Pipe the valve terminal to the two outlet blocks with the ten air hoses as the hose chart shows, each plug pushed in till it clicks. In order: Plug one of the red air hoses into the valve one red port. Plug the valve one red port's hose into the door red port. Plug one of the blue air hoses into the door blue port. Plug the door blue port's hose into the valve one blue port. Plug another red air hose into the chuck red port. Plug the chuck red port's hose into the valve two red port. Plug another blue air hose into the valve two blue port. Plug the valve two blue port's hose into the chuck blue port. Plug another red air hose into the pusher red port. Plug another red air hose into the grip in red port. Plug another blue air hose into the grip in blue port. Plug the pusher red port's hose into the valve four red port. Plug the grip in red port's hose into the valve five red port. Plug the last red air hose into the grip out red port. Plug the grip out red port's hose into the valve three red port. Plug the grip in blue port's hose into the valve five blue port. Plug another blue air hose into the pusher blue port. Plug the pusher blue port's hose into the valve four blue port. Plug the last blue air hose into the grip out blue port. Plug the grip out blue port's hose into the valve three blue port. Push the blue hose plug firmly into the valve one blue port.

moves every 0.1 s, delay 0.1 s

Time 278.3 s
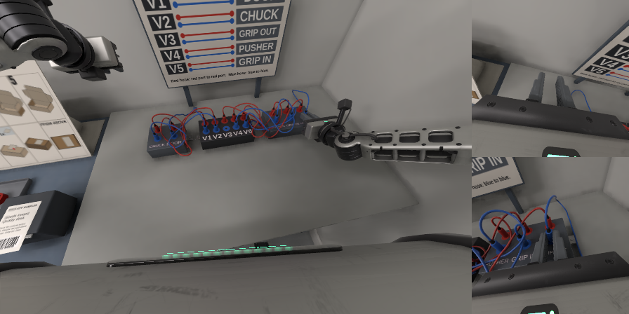C557 R562603359482537591598500520011e617539274 L415559356482564574597500523023e376523262 E497557

hold
hold
R500500500500500500500
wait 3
R500500500500500500514
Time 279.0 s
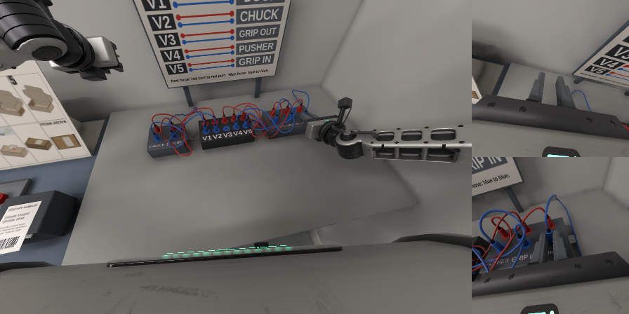C557 R562603359482537591598500520011e617539273 L415559356482564574597500523023e376523262 E497557

R500500500500500500512
hold
hold
R501497495
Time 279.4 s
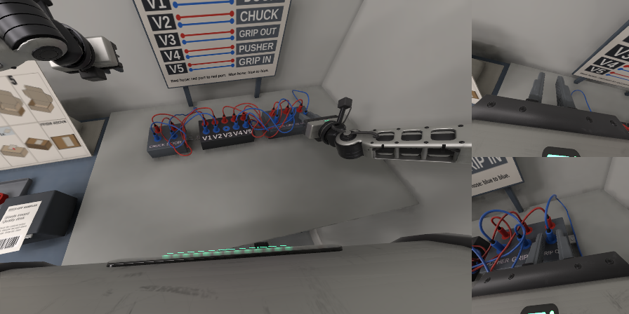C557 R562603359482537591598500520023e617539274 L415559356482564574597500523023e376523262 E497557

R504492484501500500500
R507487473499500500500
R508483466495500499500
R508483467491500498500
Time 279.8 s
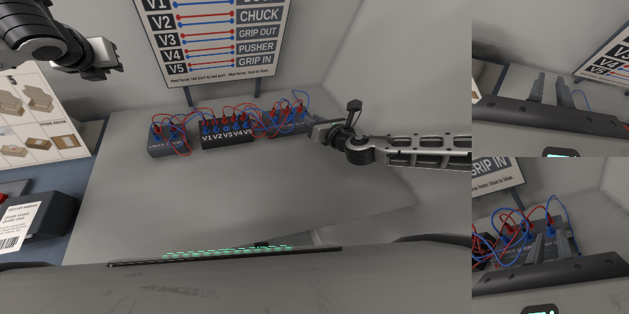C557 R564598349482540590598500520023e622535264 L415559356483564574597500523023e376523262 E497557

R506491475485500496500
R504497482480501495500
R503498484479501495500 L500501500
R504499483478500495500
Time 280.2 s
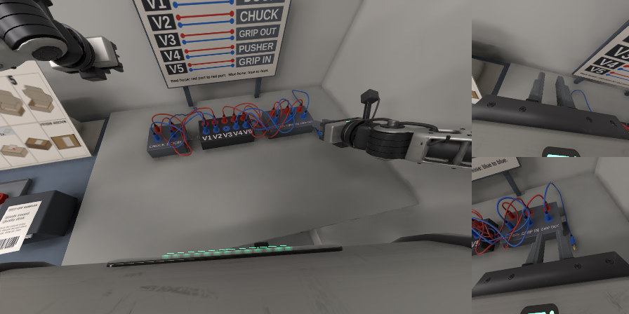C557 R567595339486563576598498519023e625530256 L415559356482564574597500523023e376523262 E497557

R505498482476500495500
R506497482474500495500
R507497486473500494500
R508498494473501494500
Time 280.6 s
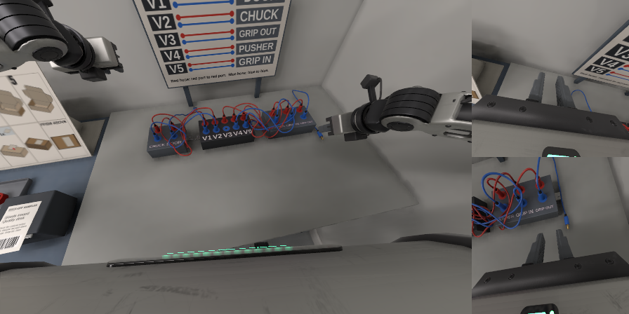C557 R570593332494590543598498520023e624525258 L415559356482564575597500523023e376523262 E497557

R510500503473501494500
R510501511473501494500
R511501516473502493500
R512500521473502493500
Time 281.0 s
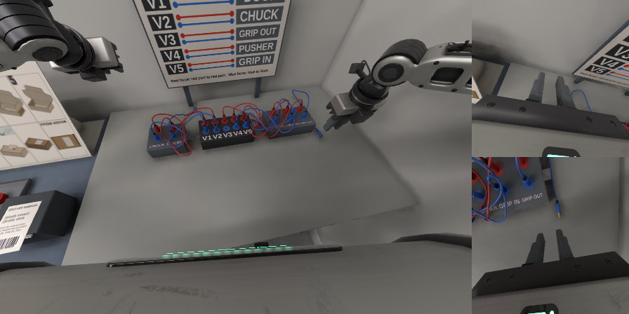C557 R574594336502600508598496519023e615519276 L415559356482564574597500523023e376523262 E497557

R511503523477501495500
R510512520484501496500
R508518514490501497500
R505520507496501498500
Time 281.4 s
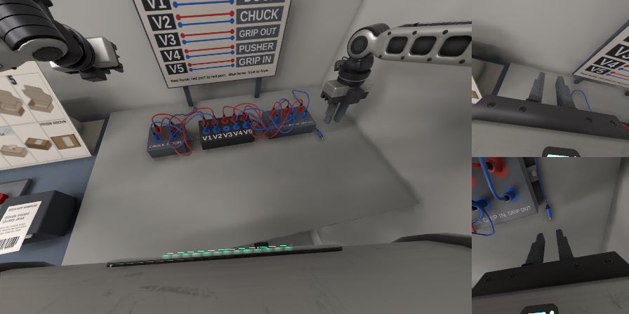C557 R578599344508598480598495519023e602522292 L415560356482564574597500523023e376523262 E497557

R503515502
R502507501
R500502500500500500500
hold
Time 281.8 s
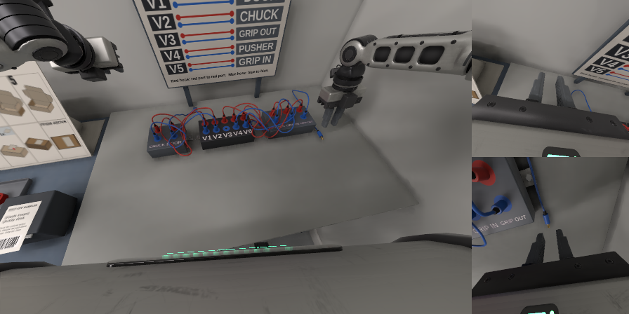C557 R579602345509598480598495518023e601524293 L415559356482564574597500523023e376523262 E497557

R500500500
R501502502501501503500
R501507506501502510500
R502513507501502511500
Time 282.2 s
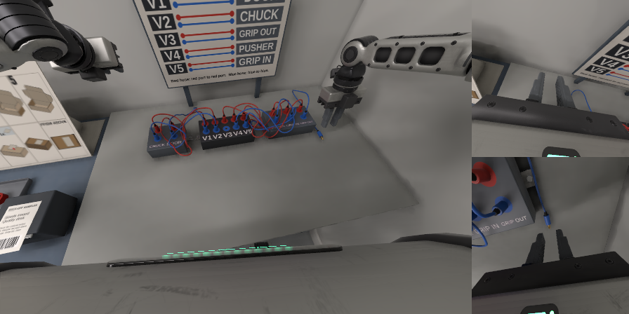C557 R579604346502598481599501517023e602525292 L415560356483564574597500523023e376523262 E497557

R502518504501501506500
R500521501e497507503
R499520500
R500517500
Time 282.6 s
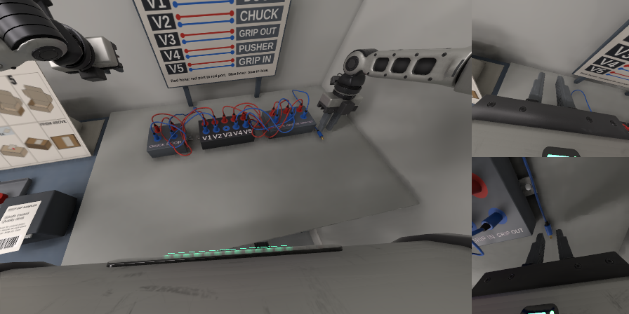C557 R579612347496598482598507516023e601529293 L415559356483564574597500523023e376523262 E497557

R500513499
R500509500
R500505501
R500503501
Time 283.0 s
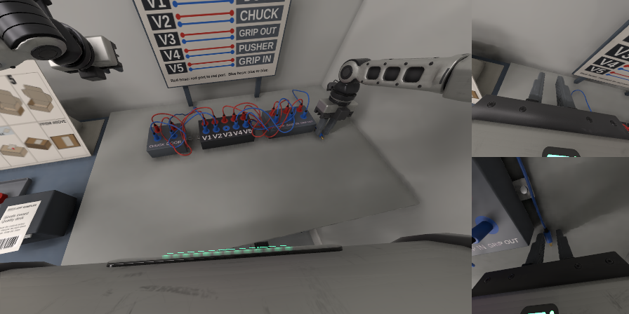C557 R579616347497598482598506516023e600531294 L415559356482564574597500523023e376523262 E497557

hold
hold
R500500499500500500477
hold
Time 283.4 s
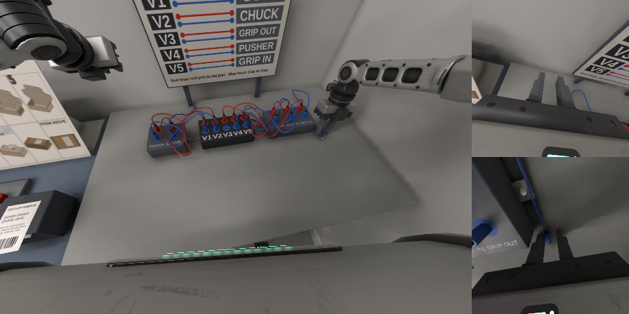C557 R579616347496598482598507516012e600532294 L415559356482564574597500523023e376523262 E497557

R500500500
hold
R500498500
R500488500
R500474501
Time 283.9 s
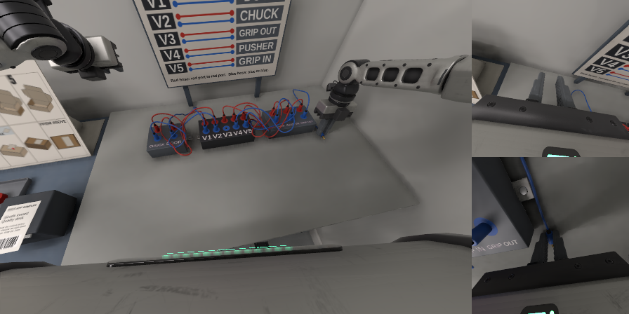C557 R579615347497598482598506516012e600531293 L415559356482564574597500523023e376523262 E497557

R501462501501500500500
R500455500502500500500e510476490
R499451500503500500500e510475489
R497449500504500500500e509477489 L500500500
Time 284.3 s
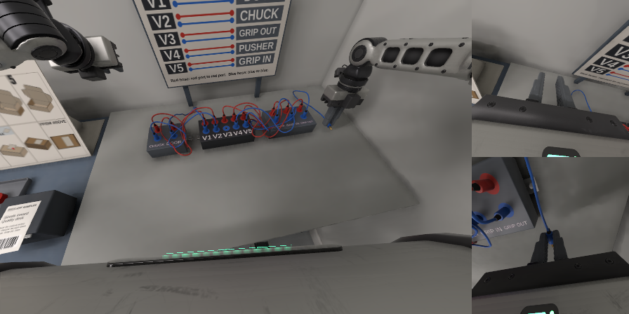C557 R579598347497599485598506516012e604522289 L415559356482564574597500523023e376523262 E497557

R494448501505500501500e508478488
R489449500506500501500
R481453499508500501500
R472458499509500501500
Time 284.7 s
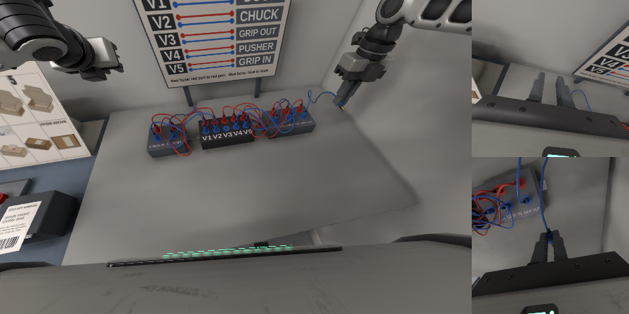C557 R574573347495600496598505517012e608513284 L415559356482564574597500523023e376523262 E497557

R462468497510500501500
R454477495512500501500e497486498
R449484495514500502500e495486500
R448490495516500503500
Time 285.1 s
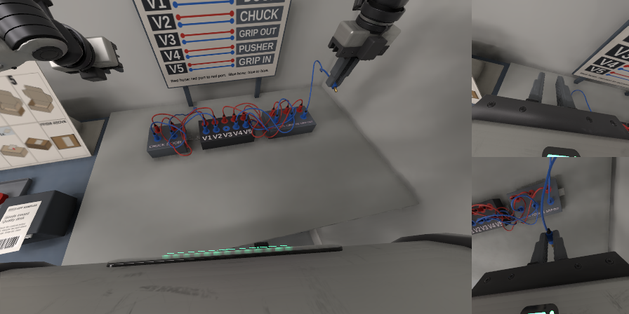C557 R558563346494599511598504518012e606507284 L415559356482564574597500523023e376523262 E497557

R447494495518500503500
R446497494519500503500
R447499494520500503500
R448500494521500503500e478490515
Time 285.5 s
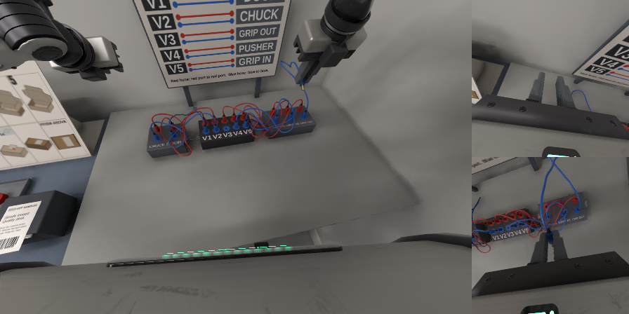C557 R534560343491592538598502518012e601504288 L415559356482564574597500523023e376523262 E497557

R448502495522500504500e471490519
R449503496523500504500
R450508497523500504500
R451513498524500505500
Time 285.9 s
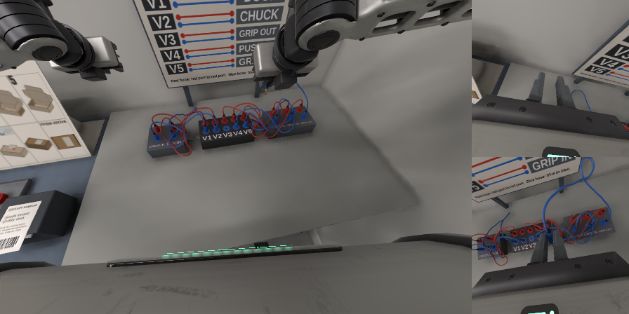C557 R509562341486571570598500519012e585502298 L415559356482564574597500523023e376523262 E497557

R456522501524500505500
R463530505524500505500
R474537509523500505500
R484542511522500504500
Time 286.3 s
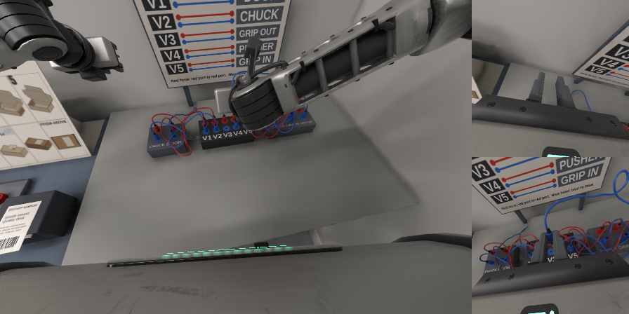C557 R492575342482541590598501519012e563517309 L415559356482564574597500523023e376523262 E497557

R492541509520499503500
R497538506516499503500e487550500
R500533504509500502500e497547496
R501527502504500500500e503535495
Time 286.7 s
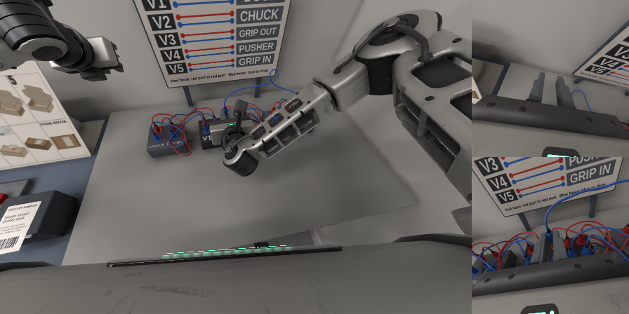C557 R490590345480519596598501520012e556538309 L415559356482564574597500523023e376523262 E497557

R500517501e505522496
R500508500e505513497
Re504507498
R501500500
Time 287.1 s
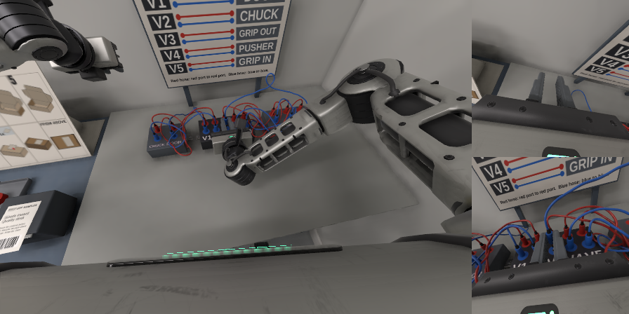C557 R490596345480518596598500520012e557546308 L415559356482564574597500523023e376523262 E497557

hold
hold
hold
R500502500
R499504500
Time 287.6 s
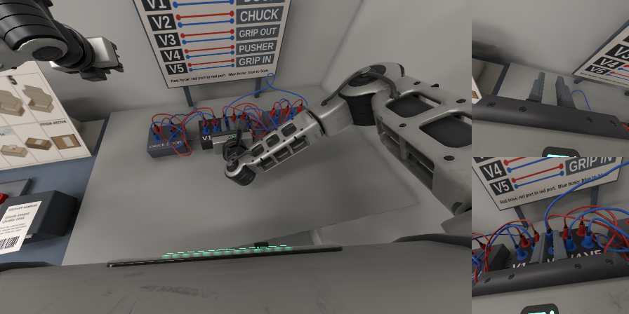C557 R490597345480518596598500520012e558546308 L415559356482564574597500523023e376523262 E497557

R499506499
R499506500
R500506500
R500506500
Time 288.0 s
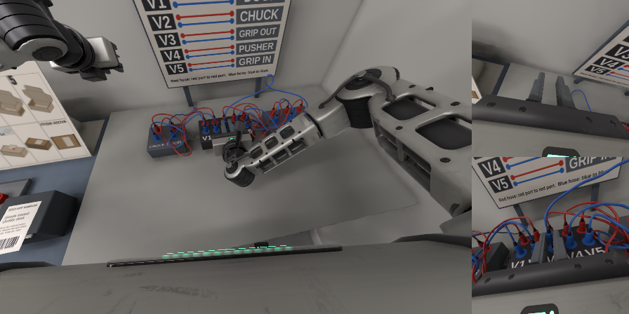C557 R489599345480517596598500520012e557547307 L415559356482564574597500523023e376523262 E497557

R500506500e502507498
R500506499e503509497
R500507499
R500508499
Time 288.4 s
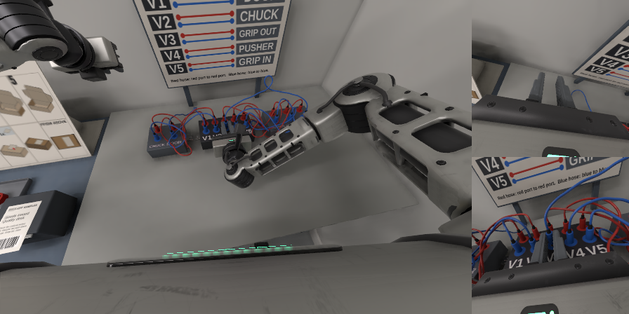C557 R489601345480517597598500520012e557551306 L415559356482564575597500523023e376523262 E497557

R501508499
R501510499e502509497
R501512499
R501512500
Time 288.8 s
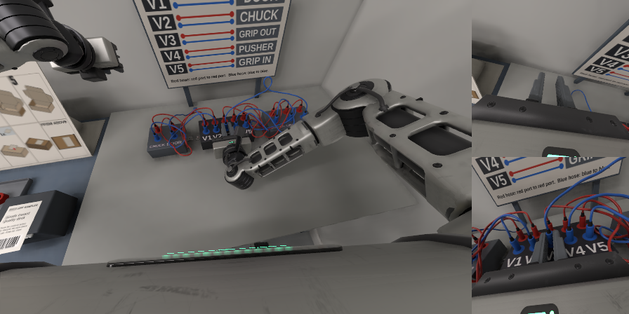C557 R489602346480515597598500520012e558553306 L415560356482564575597500523023e376523262 E497557

R501512499
R500501501500500500500
R500501500498500499500
hold
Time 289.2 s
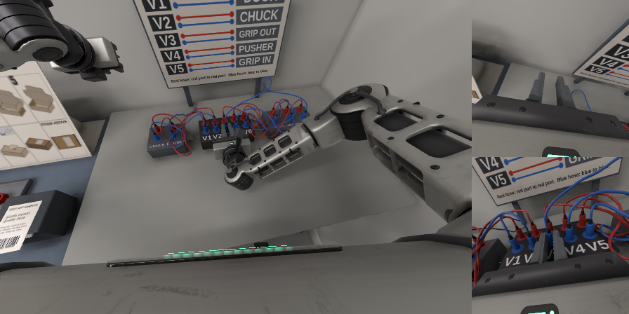C557 R489602345480516597598500520012e558553306 L415560356483564574597500523023e376523262 E497557

R500501500499500500500
L500500500
hold
R500501500499500500500
R500500499498500500500
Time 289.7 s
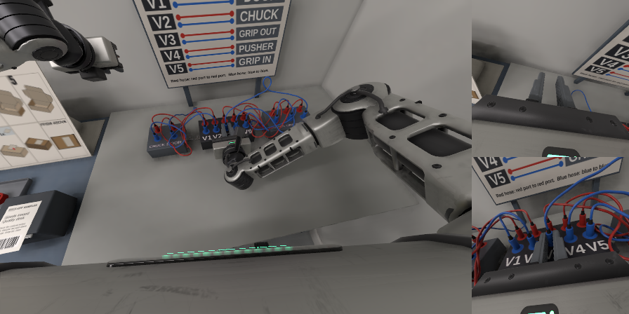C557 R489603345480516597598500520012e558553306 L415559356482564575597500523023e376523262 E497557

R500499499
hold
hold
hold
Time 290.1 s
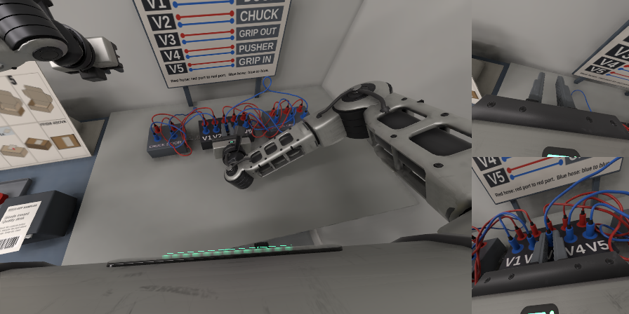C557 R489603345480518596598500520012e558552306 L415560356482564574597500523023e376523262 E497557

hold
R500499499500500500515
R500499499500500500511
hold
hold
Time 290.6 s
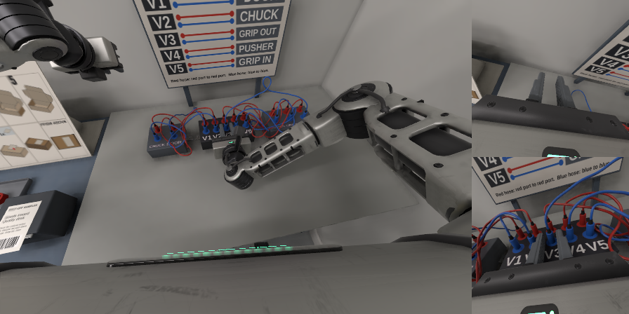C557 R489602345480518596598500520023e558552306 L415559356482564574597500523023e376523262 E497557

R501499497499500500500
R503497489498500499500
R505495481494500498500
R506495474488500498500
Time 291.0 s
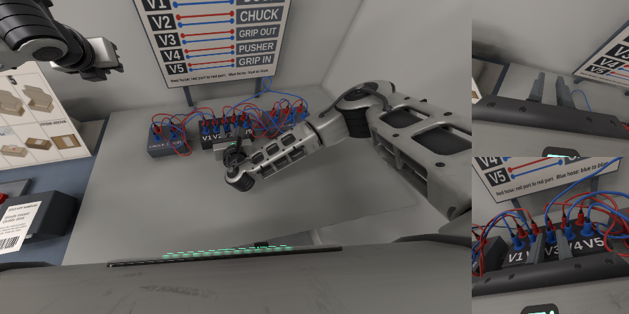C557 R490601340481523595598500520023e560551306 L415560356483564574597500523023e376523262 E497557

R507495470483500497500
R508495467481500496500
R510494468481501496500
R513495471482500496500e513487501
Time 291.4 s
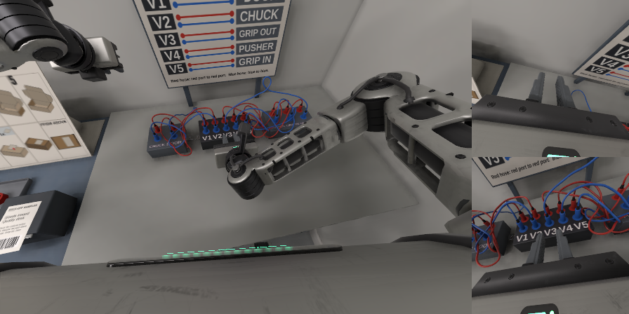C557 R494599327483548586598500520023e566547306 L415560356483564574597500523023e376523262 E497557

R518495476481500496500
R524496480481501496500
R530497484481500496500
R537497488481500496500
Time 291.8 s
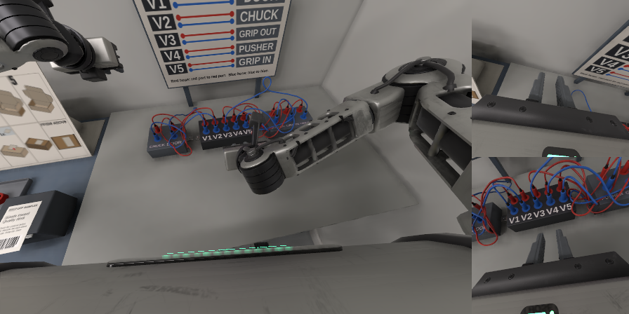C557 R507597317487574566598500520023e577540305 L415560356483564574597500523023e376523262 E497557

R544497492481500496500
R550498495481500496500
R554499497481500496500
R556498498481500496500
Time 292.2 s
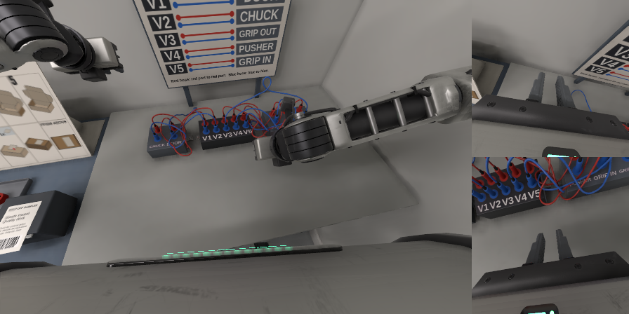C557 R526596315491589545598499520023e601531293 L415560356483564575597500523023e376523262 E497557

R556497499482501496500
R554496500484501497500
R551496500486500497500
R547497501490499497500
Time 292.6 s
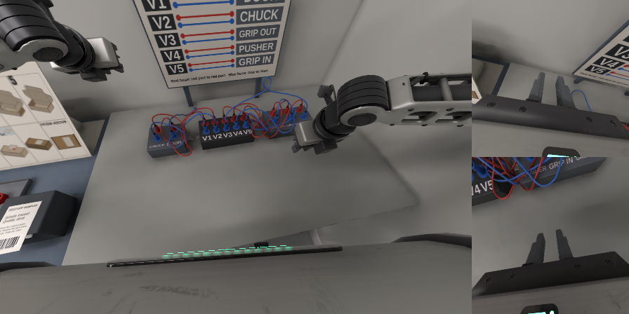C557 R550594314495597523598500520023e617526274 L415560356483564575597500523023e376523262 E497557

R538498501493499498500
R526498501494500499500
R515498501496500499500
R506499501
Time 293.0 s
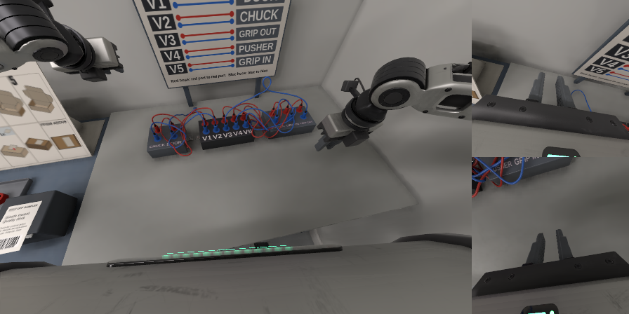C557 R562593315497599514598500520023e622526265 L415560356483564574597500523023e376523262 E497557

hold
hold
L512497494
L525494487
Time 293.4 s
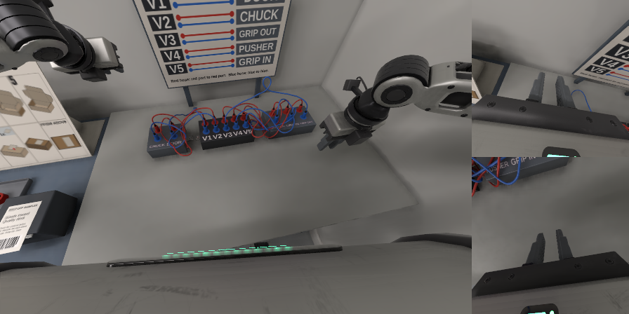C557 R562593315497599514598500520023e622526265 L417559355483564574597500523023e376523262 E497557

L534493481501500500500
L540494477502500500500
L544495476502501501500
L546497475
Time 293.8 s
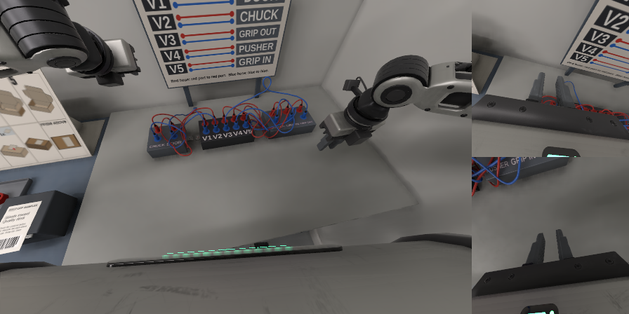C557 R562593315497599514598500520023e622526266 L434557345483563576598500522023e380521269 E497557

L545499475501500500500
L544501475502500500500e527493531
L544504475502501501500
L543507475
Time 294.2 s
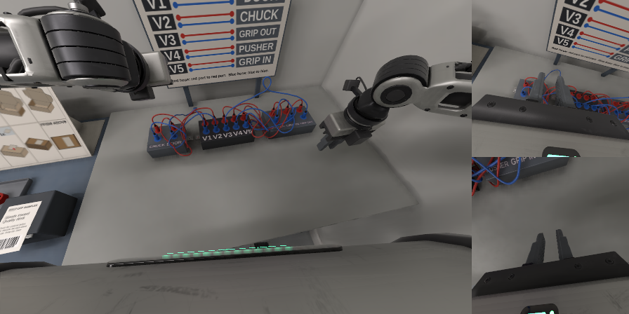C557 R562593315497599514598500520023e622526266 L454557334483560578598500521023e392519283 E497557

L542515477501500500500
L540522480502501500500e546502530
L533532487e541505524
L523540494501500501500e533515518
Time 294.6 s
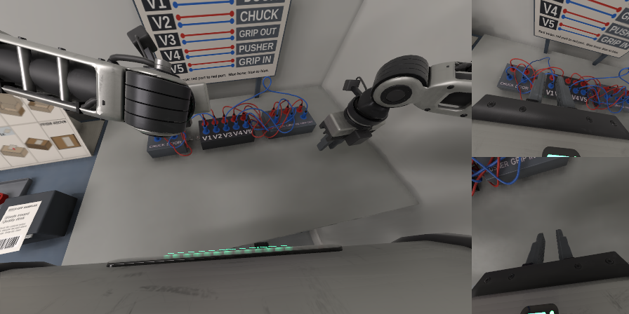C557 R562594315497599514598500520023e621526266 L471566326483558580598500520023e410521296 E497557

L513547502501500500500
L506548508502501500500
L502542510
L500535509
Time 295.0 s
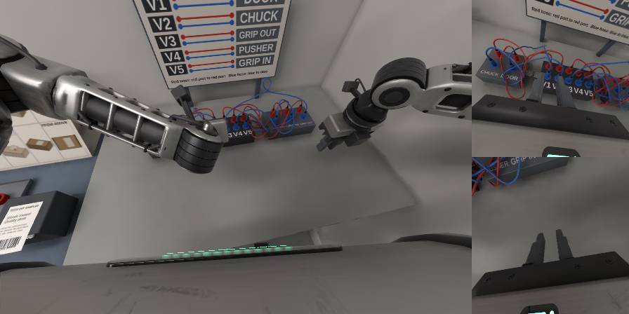C557 R562594315497599514598500520023e622526266 L475587328483556581598500520023e417532299 E497557

L499528507
L498520505
L498510503
hold
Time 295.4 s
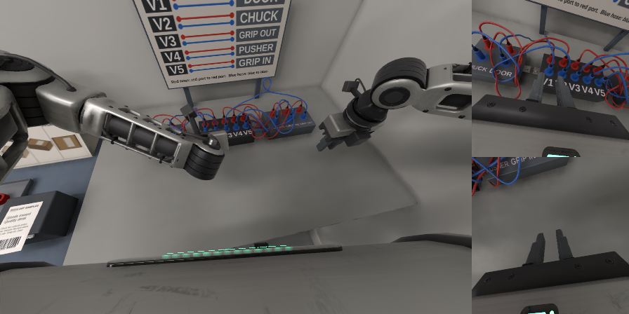C557 R562594315497599514598500520023e622526266 L474596331483556581598500520023e418537299 E497557

L500500500
hold
L500501501
L498506508
L496511516501500500500
L496513518
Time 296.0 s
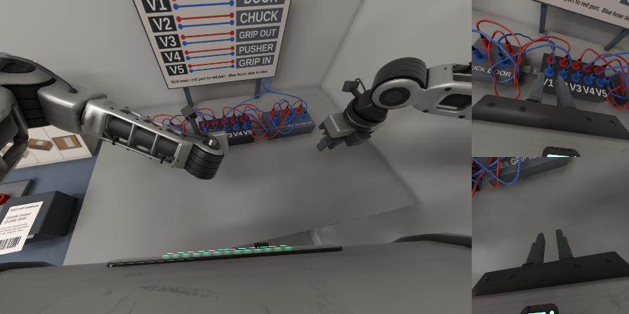C557 R562594315497599514598500520023e622526266 L473599334483556581598500520023e417538298 E497557

L497511516
L498509513
L498507510
L499503505
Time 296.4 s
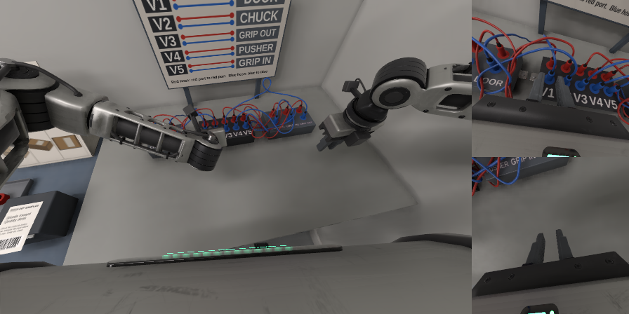C557 R562594315497599514598500520023e622526266 L472603340483556581598500520023e417539298 E497557

hold
hold
hold
L500500500500500500477
L500501501
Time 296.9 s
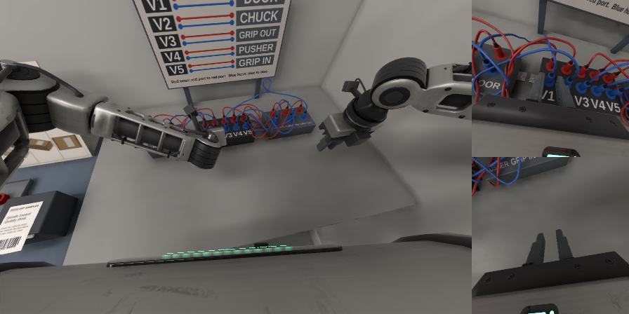C557 R562594315497599514598500520023e622526266 L472603340484556581598500520023e417539298 E497557

hold
hold
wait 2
L500502501
L500505501
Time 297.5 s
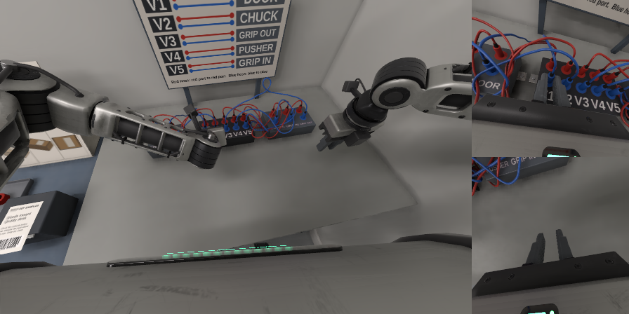C557 R562594315497599514598500520023e622526266 L472603341484556581598500520012e417539298 E497557

L500507500
L500509500
L501511500
L501512500
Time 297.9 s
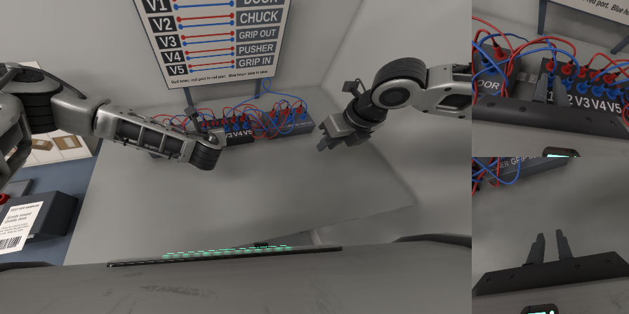C557 R562594315497599514598500520023e622526266 L472604341483554583598500520012e418541298 E497557

L501515500497501500500
L500515499
L501515499
L500501501499500500500
